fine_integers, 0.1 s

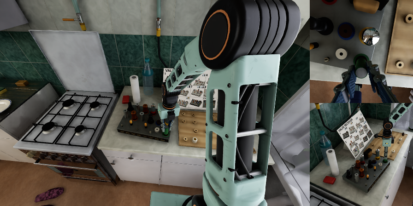R 429 118 111, 0 0 -100, 35 -94 0, 25. Base. Camera 2 143 713, 72 7 -69, 10 -100 0
42855,11817,11131,-30875,-5592,1,2533,0,0,0

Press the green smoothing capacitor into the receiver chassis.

42936,11828,11127,-30875,-5592,1,3953,-19,-5,-1
